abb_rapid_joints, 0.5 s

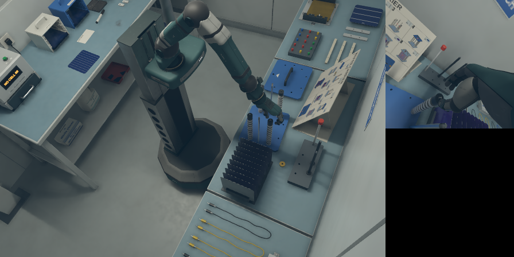R joints 0 34 115 -6 1, 611 14 269, 1 1 -100, 100 -1 1, 35, tips 15 22 124, 23 72 126, 6 72 126. Torso joints 814. Base. Camera 945 -739 1564, -41 34 -85, 80 57 -16
MoveAbsJ [0.1,33.7,115.0,-6.4,0.7], vmax, fine, tool0;
g_MoveTo 35.1;
Set_thumb [15.3,21.8,124.5];
Set_index [23.4,71.9,125.7];
Set_middle [6.4,71.8,125.7];
Set_torso [814.4];
Set_base [0.0,0.0,0.0];

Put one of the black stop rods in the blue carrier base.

MoveAbsJ [3.2,44.5,90.7,6.5,11.0], vmax, fine, tool0;
g_MoveTo 23.3;
Set_thumb [15.3,27.2,123.6];
Set_index [23.4,68.7,125.2];
Set_middle [6.5,67.5,124.8];
Set_base [-0.1,0.0,0.0];
